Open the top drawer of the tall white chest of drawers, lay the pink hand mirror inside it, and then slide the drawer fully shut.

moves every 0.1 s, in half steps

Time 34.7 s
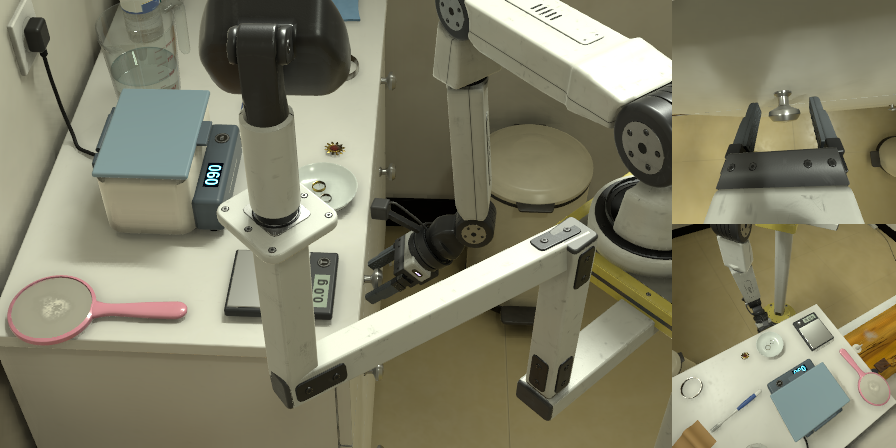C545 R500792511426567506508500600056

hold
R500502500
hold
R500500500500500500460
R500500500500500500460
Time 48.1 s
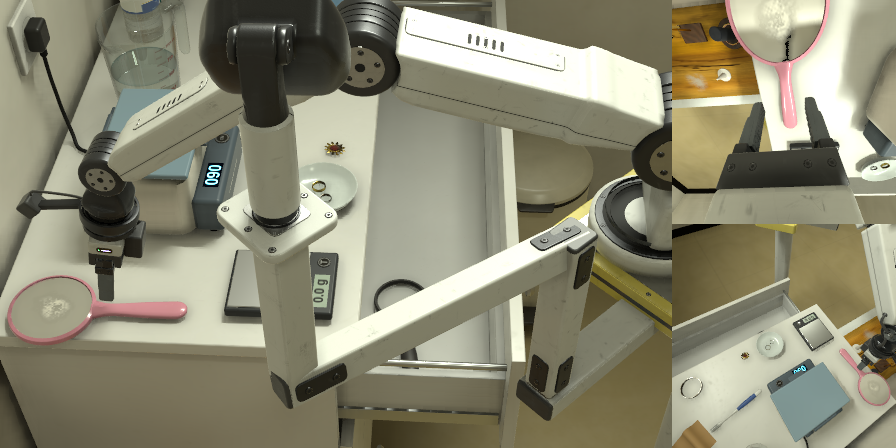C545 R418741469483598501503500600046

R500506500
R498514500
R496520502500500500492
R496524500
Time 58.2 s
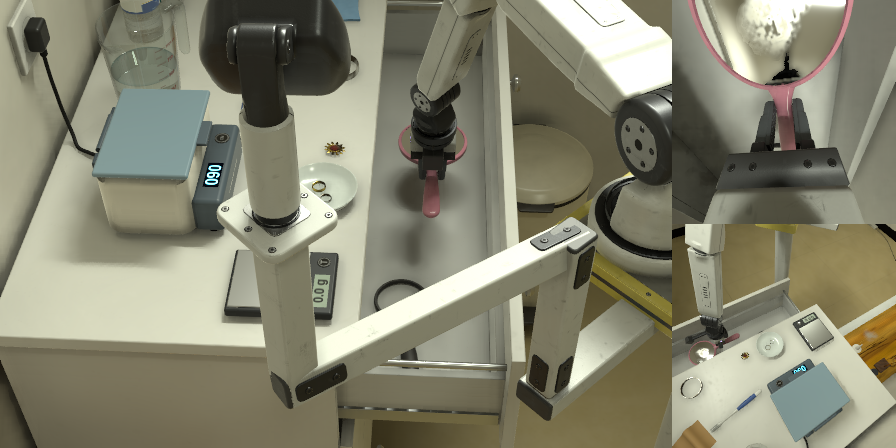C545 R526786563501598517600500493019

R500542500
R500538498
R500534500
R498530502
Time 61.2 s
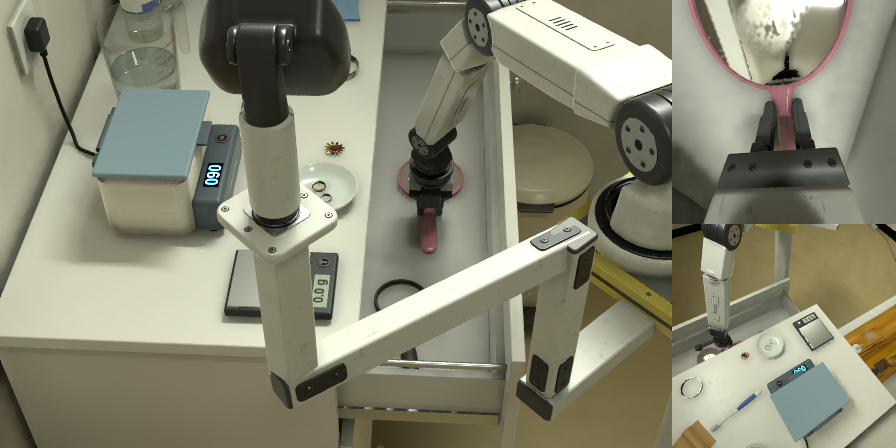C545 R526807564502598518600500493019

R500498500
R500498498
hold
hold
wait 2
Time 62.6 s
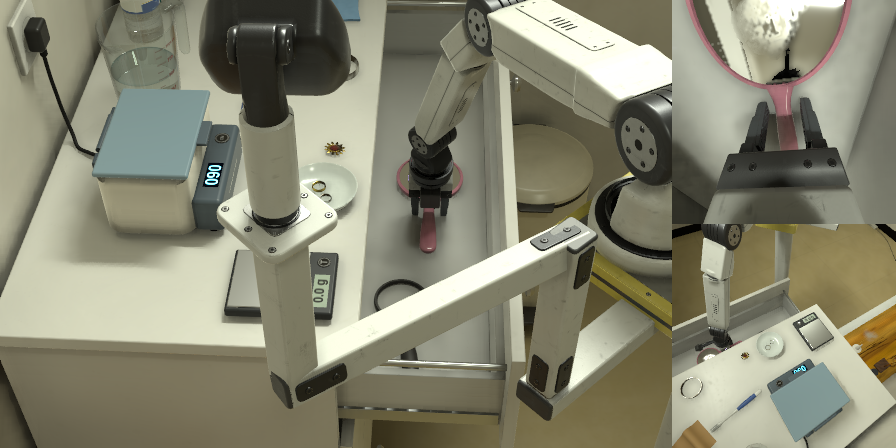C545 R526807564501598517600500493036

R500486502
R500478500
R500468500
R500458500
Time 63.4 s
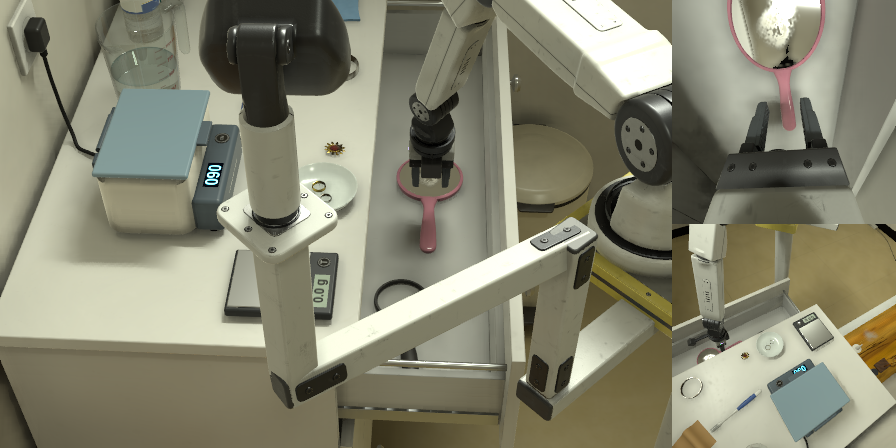C545 R526789564501598518600500493036

R504422502
R506420502
R508422501500500502500
R510424499498500506464
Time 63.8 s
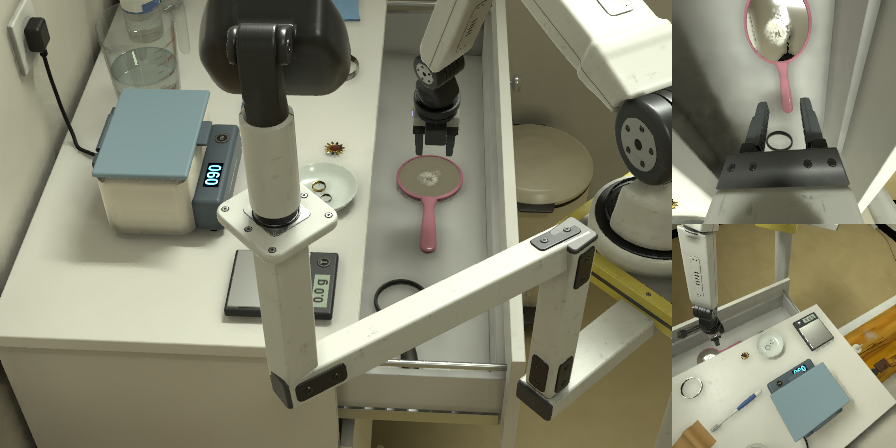C545 R527772564500598518600501493032

R518422499499500510500
R524422498497500514500
R528432500497500518500
R530446500498498520500
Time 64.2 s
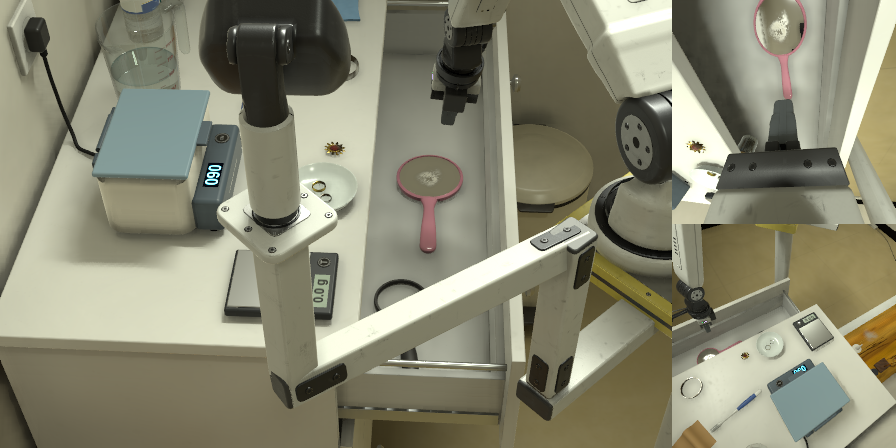C545 R531758564491598516599511492000

R534454497498498520500
R538462497498498520500
R542470497498498520500
R548476496496498524500
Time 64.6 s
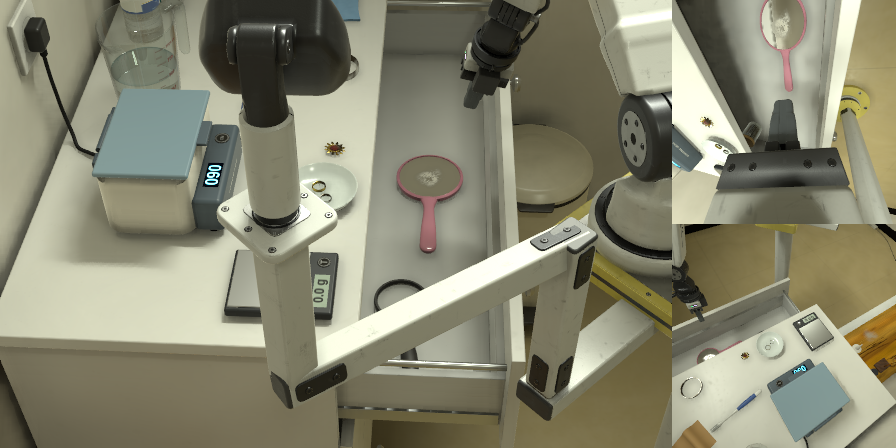C545 R541749563474596514596527493000

R562480497496498528500
R574488498496498532500
R578504498497498536500
R574524496497496536500
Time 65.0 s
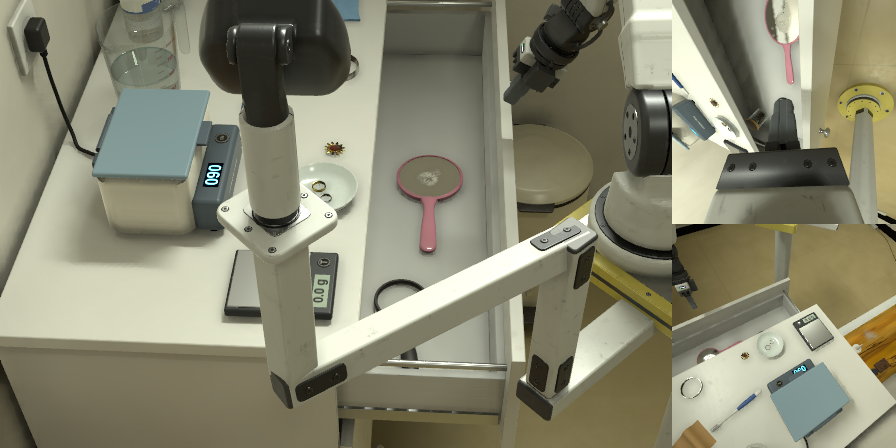C545 R556748562451587511587549493000

R564540499499496536500
R552554500499496534500
R536564499498496530500
R522568500498496528500
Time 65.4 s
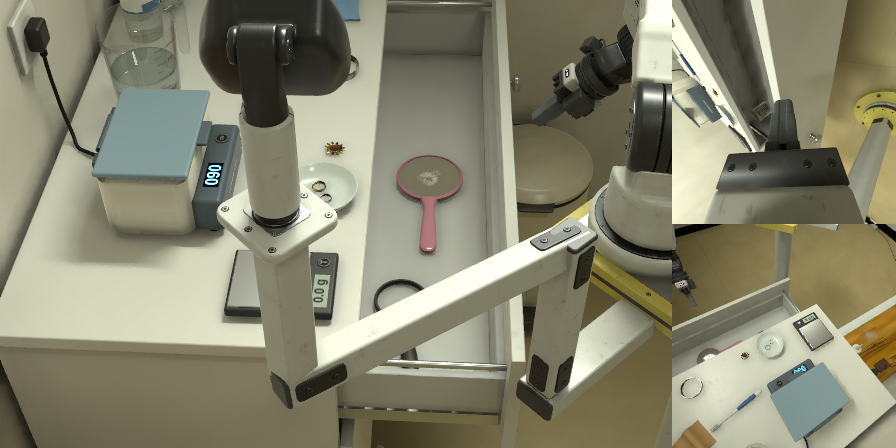C545 R566760562432573508573569495000

R508568499498496522500
R500566500499498518500
R494558498499498512500
R492550499499498510500
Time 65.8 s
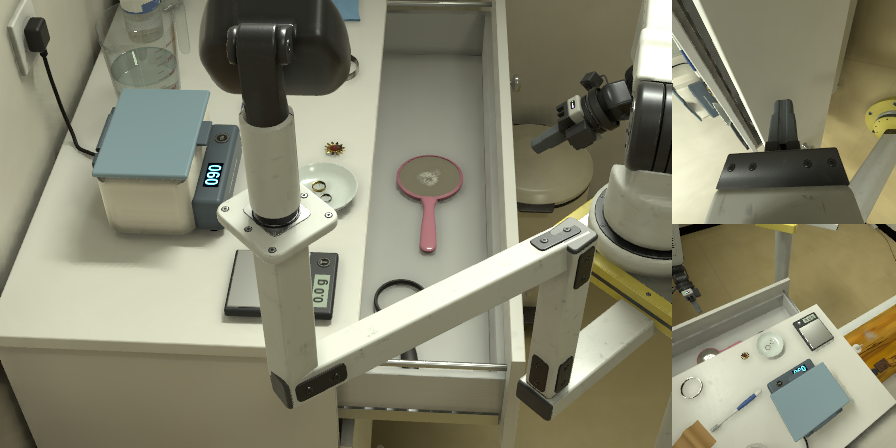C545 R565773562423564506564577495000

R492540499
R492534499500500504500
R490526499
R490522501
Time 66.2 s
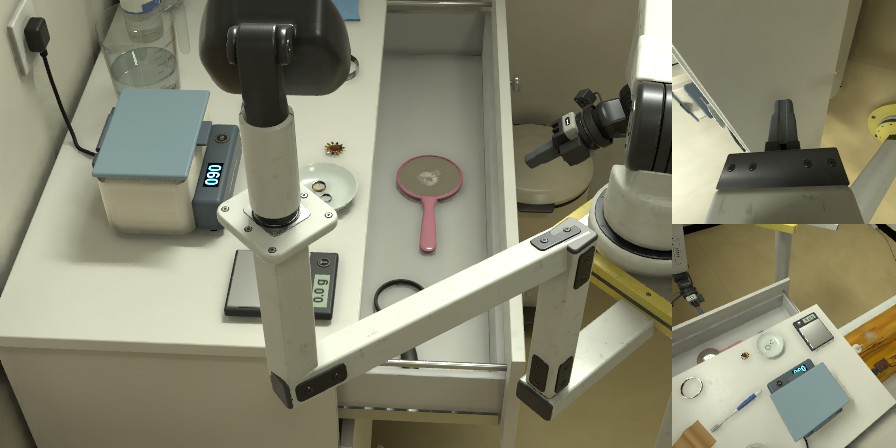C545 R563780562421562505561579496000

R494514502
R498510502
hold
hold
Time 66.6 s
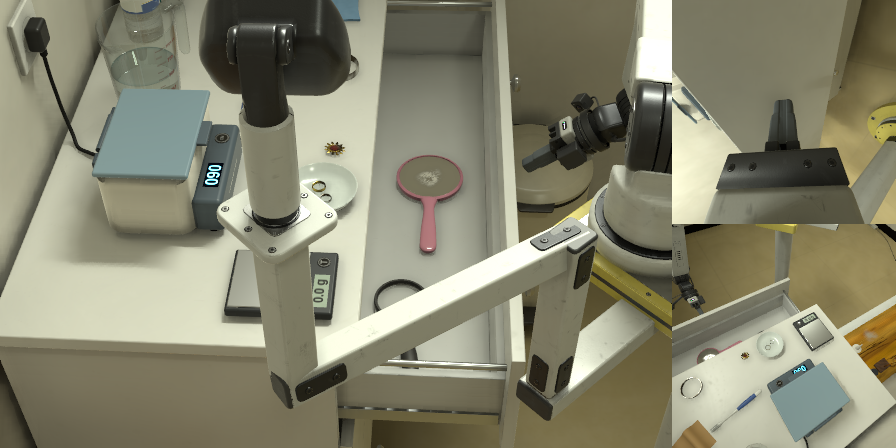C545 R563781562421562505562579496000

R498500502
R496500500
R494500500
R492500501
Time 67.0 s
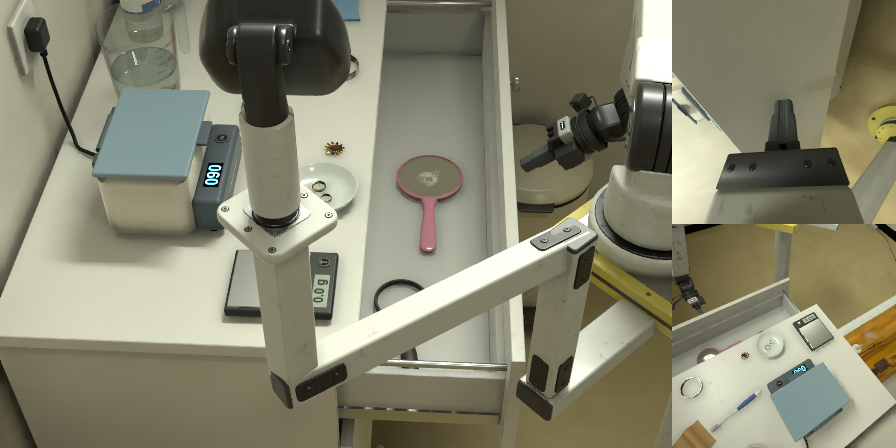C545 R562781562422562506562579496000

R490500501
R488500501
R486500501
R486500501
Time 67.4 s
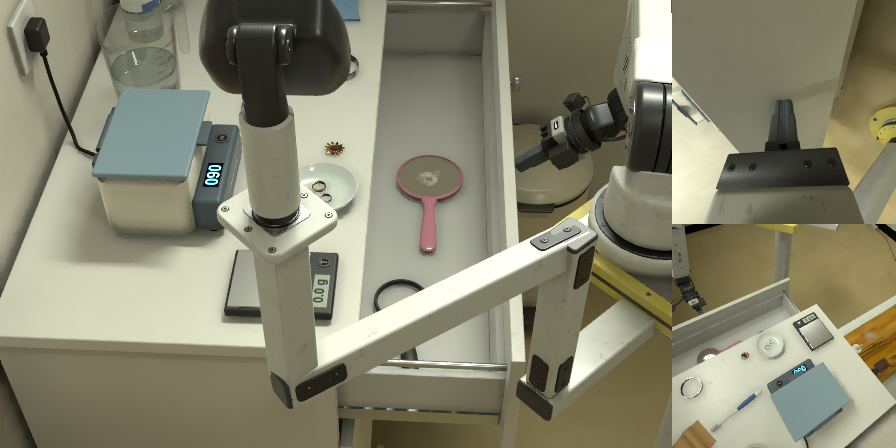C545 R559781563422562505562579496000

R486498501
R486498501
R486500501
R478500502
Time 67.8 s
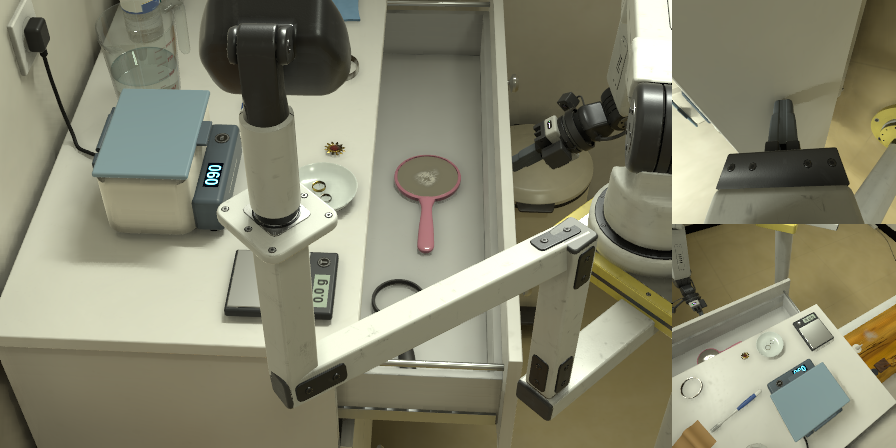C545 R557781563422562506562579495000

R474500502
R472500502
R470500502
R466500503
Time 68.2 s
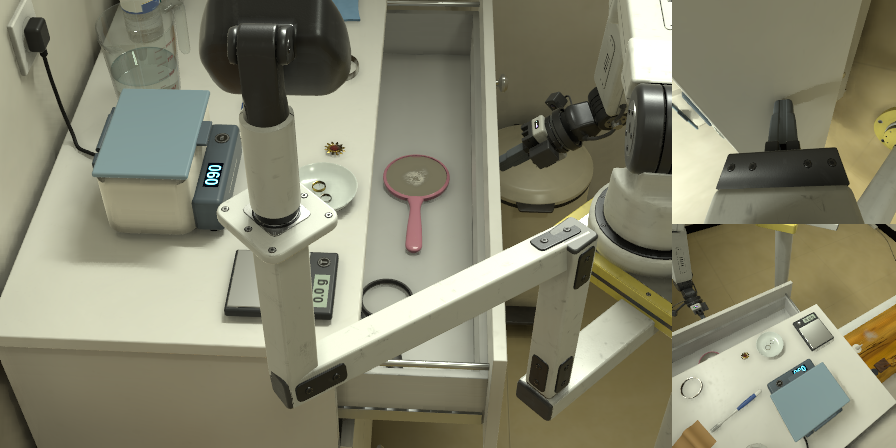C545 R552781563422562506562578495000

R460500503
R456500503
R454500501
R452500504
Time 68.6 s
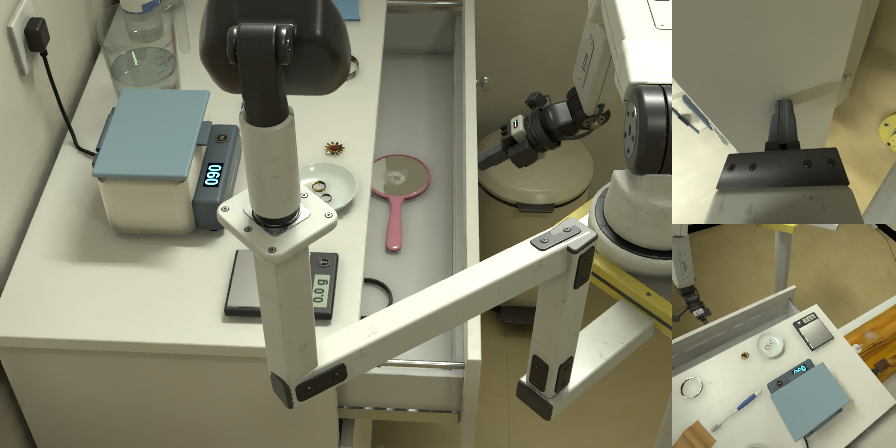C545 R543781564422562506562578495000

R452500504
R452500504
R454500503
R454500503
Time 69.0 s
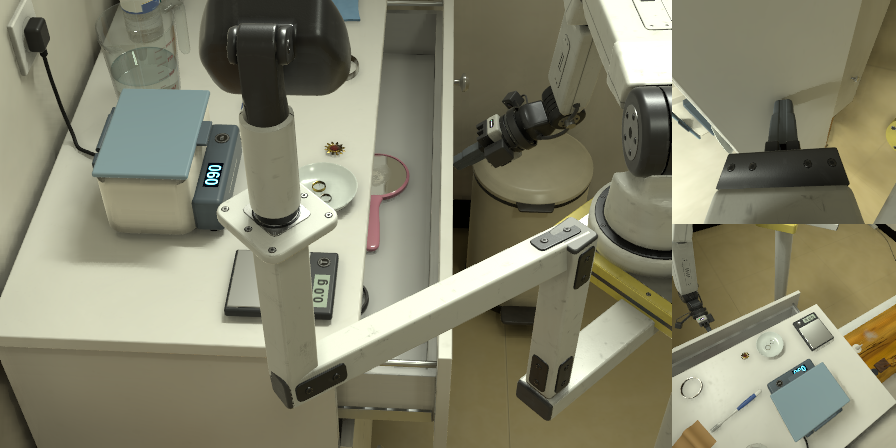C545 R534781565422562506562579495000

R454500503
R454500503
R454500503
R456500505
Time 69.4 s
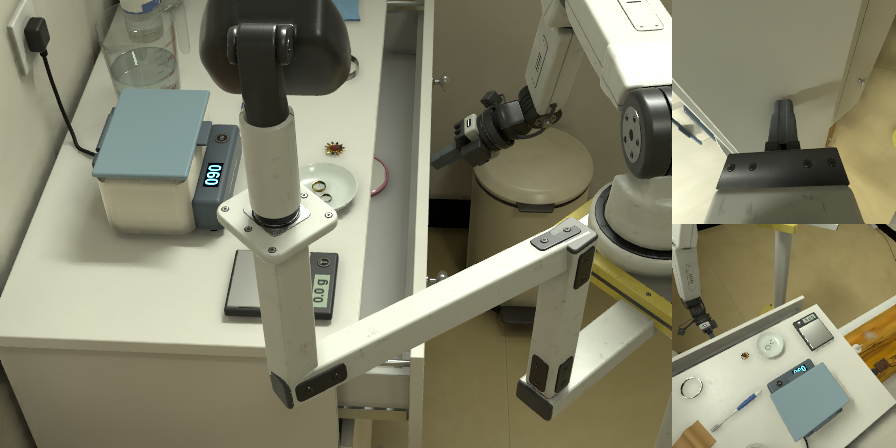C545 R525781565422562506562579495000

R456500505
R458500503
R460502503
R462502501
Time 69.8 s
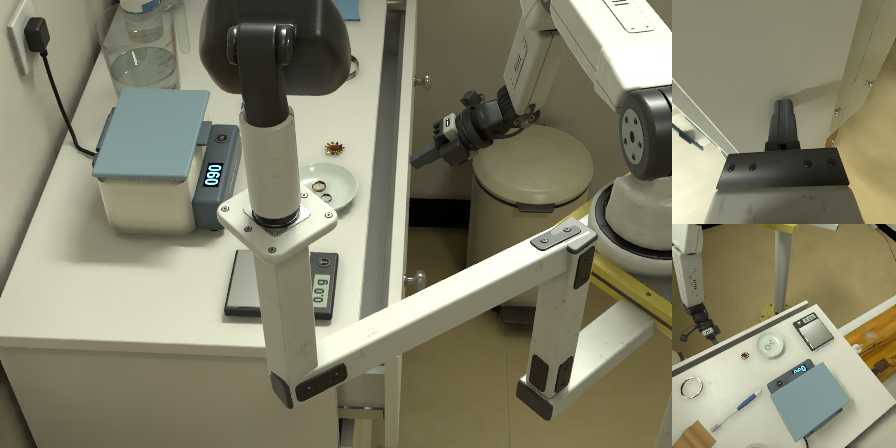C545 R518781566422562506562579496000

R462502501
R464502503
R466502503
R472502502
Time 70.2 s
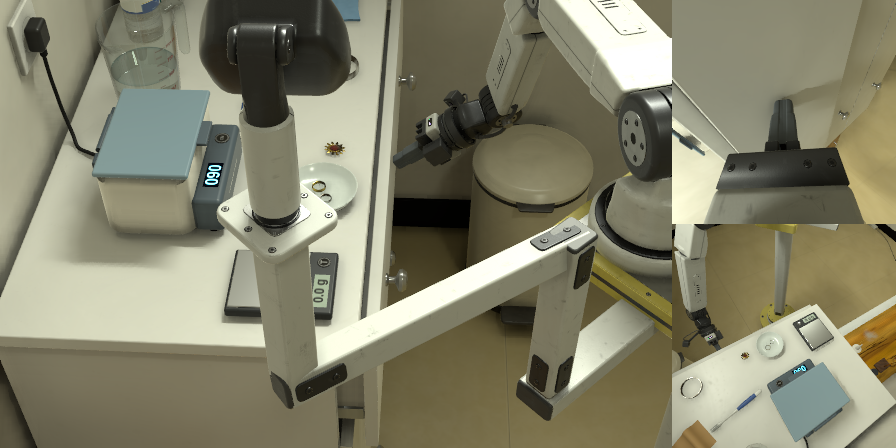C545 R512781566422562506562579496000

R476504500
R478504500
R480502500
R484502499
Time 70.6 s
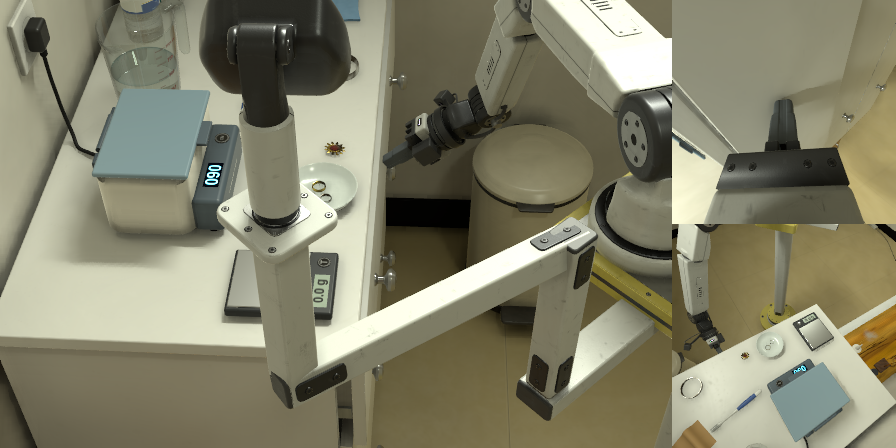C545 R507781567422562506562579496000

R486502499
hold
hold
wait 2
R496500500
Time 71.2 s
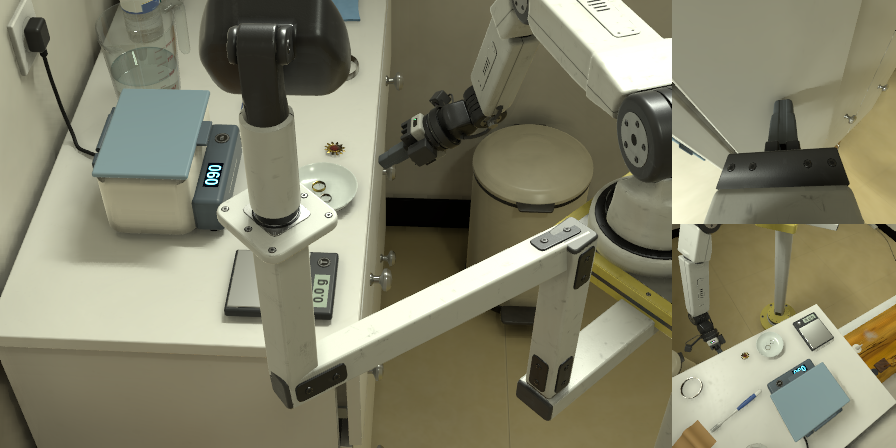C545 R506781567422562506562579496000

R494500500
R492500501
R490498501
R492498501
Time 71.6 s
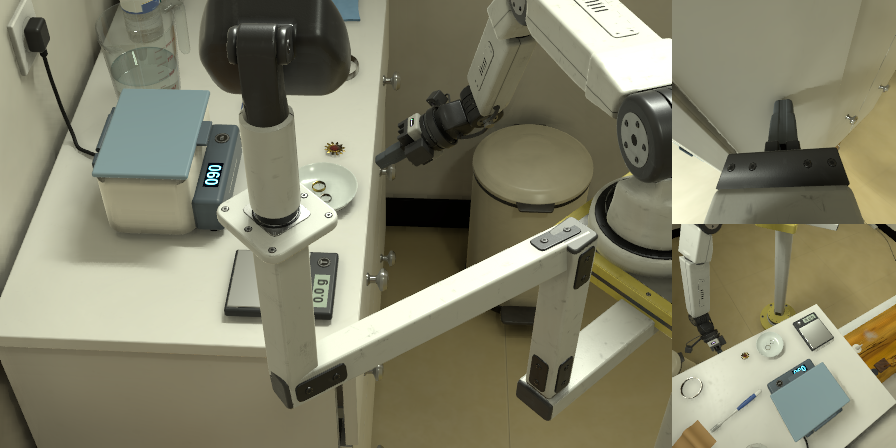C545 R504781567422562506562579496000

R492498501
R494498500
R494500500
R494500500
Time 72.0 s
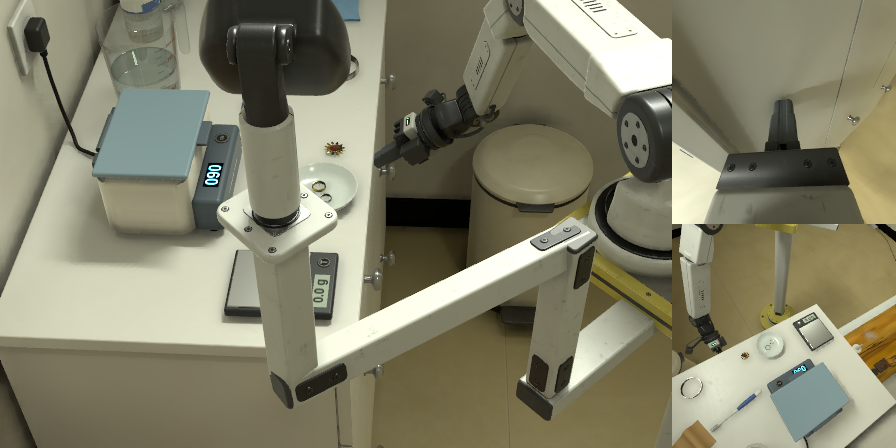C545 R503781567422562506562579496000

R494500500
R496500500
R494502502
R492502503
R500500500
R500502500
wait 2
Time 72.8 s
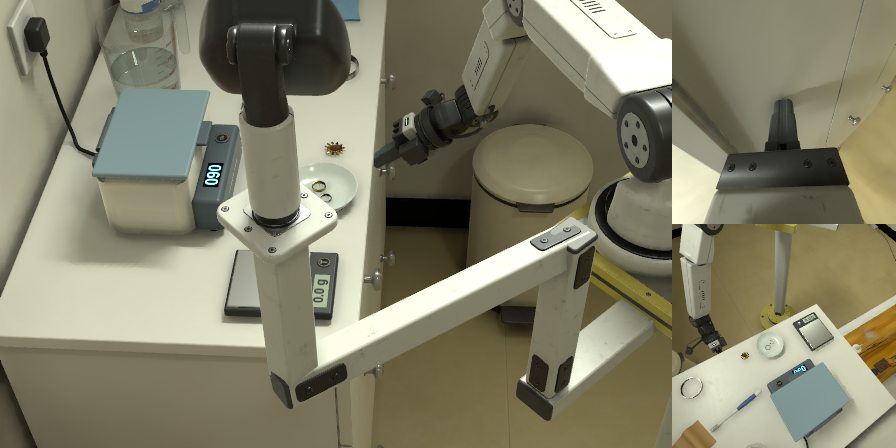C545 R503781567421562506562579496000

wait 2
R504500500
R512498499
R522496498
R532494498
